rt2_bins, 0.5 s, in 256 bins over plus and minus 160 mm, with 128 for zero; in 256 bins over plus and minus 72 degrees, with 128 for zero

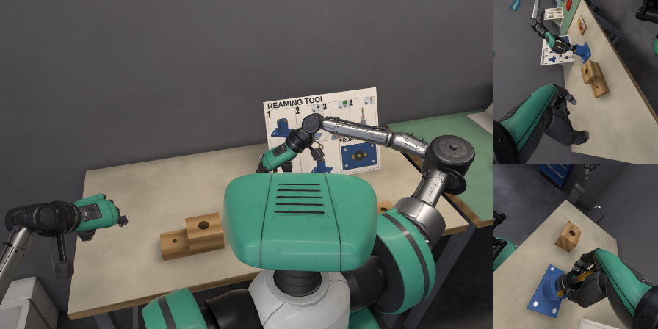R 448 -198 152, -2 -1 -100, 29 96 -2, 34, tips 13 22 124, 21 72 125, 4 72 125, -12 66 122, -28 69 109. L 426 271 229, 49 4 -87, -9 100 -1, 41, tips 16 -9 125, 15 -84 126, 7 -44 74, -9 -40 66, -21 -39 60. Base. Camera -217 224 879, 69 -34 -64, -45 -89 0

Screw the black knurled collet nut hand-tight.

0 130 129 128 127 127 37 203 129 128 128 128 128 128 128 128 128 128 128 128 128 128 128 128 128 128 128 128 128 148 128 128 128 128 128 128 128 128 128 128 128 128 128 128 128 128 128 128
